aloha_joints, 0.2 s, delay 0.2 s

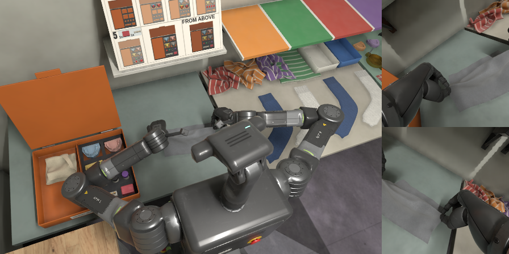R joints 78 62 -84 138 -138 71 -95, 403 -160 890, 3 21 -98, 100 1 3, 0, tips 15 39 123, 17 53 125, 7 45 63, -10 43 56, -22 42 51. L joints 60 37 -64 130 36 -89 73, 419 62 888, 1 -17 -98, -99 13 -3, 0, tips 16 -38 123, 17 -53 124, 6 -45 63, -10 -43 56, -22 -42 51. Torso joints 251. Base. Camera -114 215 1901, 46 -23 -86, -34 -94 7
[1.041, 0.652, -1.112, 2.268, 0.621, -1.553, 1.274, 0.00, 0.016, -0.038, 0.123, 0.017, -0.053, 0.124, 0.006, -0.045, 0.063, -0.010, -0.043, 0.056, -0.022, -0.042, 0.051, 1.358, 1.083, -1.471, 2.401, -2.410, 1.232, -1.657, 0.00, 0.015, 0.039, 0.123, 0.017, 0.053, 0.125, 0.007, 0.045, 0.063, -0.010, 0.043, 0.056, -0.022, 0.042, 0.051, 0.251, 0.000, 0.000, 0.000]

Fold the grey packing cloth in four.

[1.088, 0.682, -1.083, 2.330, 0.688, -1.609, 1.307, 0.00, 0.016, -0.047, 0.120, 0.018, -0.045, 0.121, 0.006, -0.045, 0.063, -0.011, -0.043, 0.055, -0.021, -0.041, 0.052, 1.416, 1.055, -1.433, 2.431, -2.325, 1.295, -1.663, 0.00, 0.016, 0.048, 0.120, 0.018, 0.045, 0.122, 0.007, 0.044, 0.063, -0.011, 0.042, 0.056, -0.021, 0.042, 0.051, 0.250, 0.000, 0.000, 0.000]
